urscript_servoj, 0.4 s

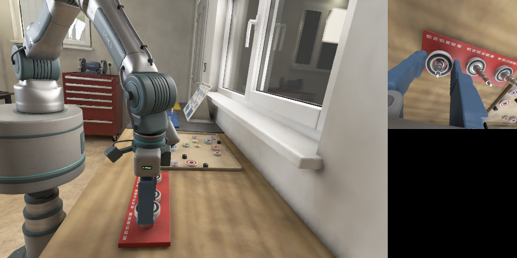R joints 70 53 80 5 51 -51, 262 -592 860, 4 9 -100, 39 92 10, 53. Torso joints 200. Base. Camera 116 -991 1156, 51 81 -27, 86 -51 9
servoj([1.2261, 0.9288, 1.3966, 0.0933, 0.8838, -0.8882])
rq_move(105)
set_torso([0.200])
set_base([0.000, 0.000, 0.0000])

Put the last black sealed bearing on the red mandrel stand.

servoj([1.2261, 0.9512, 1.3955, 0.0943, 0.8618, -0.8903])
rq_move(134)
set_base([0.000, 0.000, -0.0001])
